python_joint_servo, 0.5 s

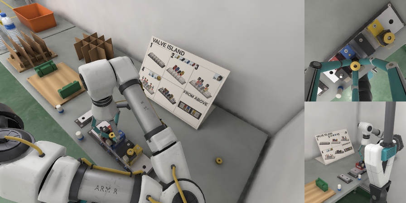R joints 67 59 -46 138 -84 113 56, 299 -202 109, -1 1 -100, -95 -32 1, 20, tips 0 -16 199, 15 8 199, -13 8 200. Torso joints 300. Base. Camera 134 -532 696, 51 42 -75, 65 -76 2
arm.servo_j([1.163, 1.038, -0.802, 2.409, -1.468, 1.974, 0.977])
arm.gripper.move(0.020)
arm.move_thumb(0.000, -0.016, 0.199)
arm.move_index(0.015, 0.008, 0.199)
arm.move_middle(-0.013, 0.008, 0.200)
torso.move(0.300)
base.move(0.000, 0.000, 0.000)

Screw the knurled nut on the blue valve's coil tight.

arm.servo_j([1.186, 1.050, -0.826, 2.410, -1.463, 1.956, 1.847])
arm.gripper.move(0.005)
arm.move_thumb(0.000, -0.009, 0.197)
arm.move_index(0.004, 0.002, 0.196)
arm.move_middle(-0.002, 0.002, 0.195)
